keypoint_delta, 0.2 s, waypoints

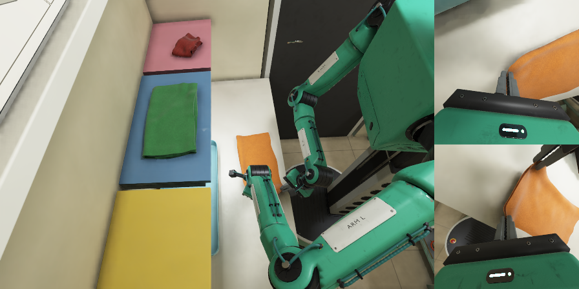R 215 971 325, -42 90 10, -63 -37 68, 3. L 68 964 319, -9 99 6, 47 -1 88, 4. Base. Camera 1027, -7 86 50, 100 8 0

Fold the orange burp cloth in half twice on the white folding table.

R506484526485492495494496492 L495482522499500494506500500 B500500500
